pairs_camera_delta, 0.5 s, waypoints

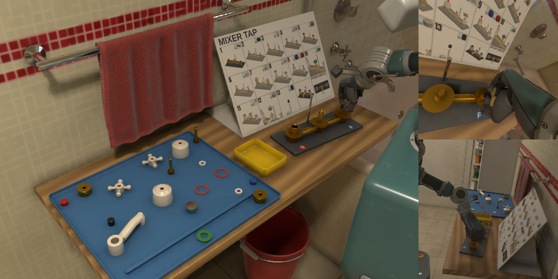R 415 -95 1262, -1 82 58, -7 -58 81, 5, tips 18 32 107, 18 60 108, 7 45 65, -10 43 57, -22 41 52. Base. Camera 698, 1 -82 -57

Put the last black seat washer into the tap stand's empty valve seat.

position x=+0 y=+0 z=+0 grip=+1 thumb thumb_x=+0 thumb_y=-1 thumb_z=+0 index index_x=+0 index_y=+1 index_z=+0 middle middle_x=+0 middle_y=+0 middle_z=+0 ring ring_x=+0 ring_y=-1 ring_z=+1 little little_x=+1 little_y=-1 little_z=+1 | base forward=+0 left=+0 turn_left=+0.0
